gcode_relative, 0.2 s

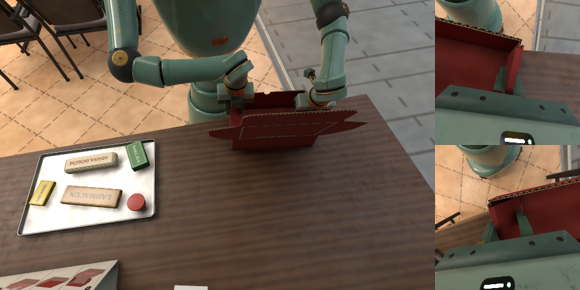R 388 -31 852, -10 2 -100, 27 96 0, 37. L 460 204 828, -34 10 -94, 28 96 0, 9. Base. Camera 859 -213 1482, -49 11 -86, 31 95 -5

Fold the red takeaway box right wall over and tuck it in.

T1 G91 G1 X0.6 Y-2.9 Z-3.9 A0.9 B1.9 C0.0 S32.5
T2 G91 G1 X0.0 Y0.0 Z0.0 A0.0 B0.0 C0.0 S1.7
